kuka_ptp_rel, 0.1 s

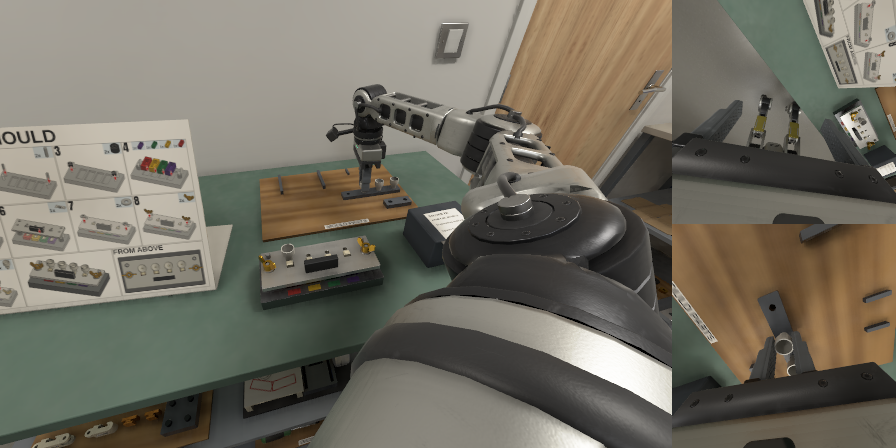R joints 56 79 -53 67 -97 92 -57, 391 -600 42, -1 0 -100, 69 -73 0, 23. L joints 129 15 -102 76 -53 99 -120, 435 41 305, 0 0 -100, 0 -100 0, 110. Torso joints 382. Base. Head -53 40. Camera 91 -69 406, 46 -62 -64, -80 -60 0

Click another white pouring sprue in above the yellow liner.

R: PTP_REL {A1 0.74, A2 0.33, A3 0.42, A4 0.92, A5 -0.09, A6 1.29, A7 0.58}
R: GRIP(10.9)
L: PTP_REL {A1 -0.02, A2 -0.06, A3 -0.01, A4 -0.07, A5 0.00, A6 0.01, A7 -0.02}
